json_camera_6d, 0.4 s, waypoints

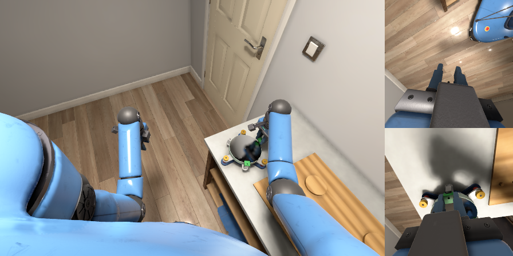R 328 54 872, 0 56 83, 41 76 -51, 23. L -225 76 856, 3 53 85, -21 83 -51, 30. Base. Camera 852, 0 -56 -83
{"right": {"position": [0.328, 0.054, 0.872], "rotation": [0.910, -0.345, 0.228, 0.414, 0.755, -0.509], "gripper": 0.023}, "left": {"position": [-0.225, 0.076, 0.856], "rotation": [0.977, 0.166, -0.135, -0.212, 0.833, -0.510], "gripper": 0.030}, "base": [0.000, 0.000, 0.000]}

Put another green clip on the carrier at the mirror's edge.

{"right": {"position": [0.328, 0.059, 0.879], "rotation": [0.911, -0.343, 0.228, 0.412, 0.755, -0.510], "gripper": 0.000}, "left": {"position": [-0.225, 0.076, 0.856], "rotation": [0.977, 0.166, -0.135, -0.212, 0.833, -0.511], "gripper": 0.030}, "base": [0.000, 0.000, 0.000]}
